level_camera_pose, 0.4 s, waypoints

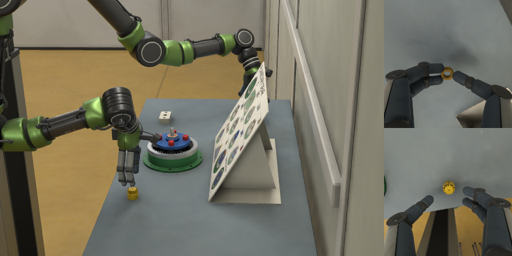R -177 782 1510, 0 100 0, -20 0 -98, 53, tips 0 -36 145, 12 35 146, -12 34 147. L 200 810 2046, 1 100 0, 58 0 -81, 14, tips 0 16 129, 12 -15 131, -12 -15 131. Base. Camera 852, -1 39 92, 100 2 0
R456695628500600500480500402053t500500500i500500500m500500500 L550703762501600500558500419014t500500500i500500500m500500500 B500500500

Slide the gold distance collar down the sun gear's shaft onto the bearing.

L514690747500600500560500420000t500497499i500503499m500503498
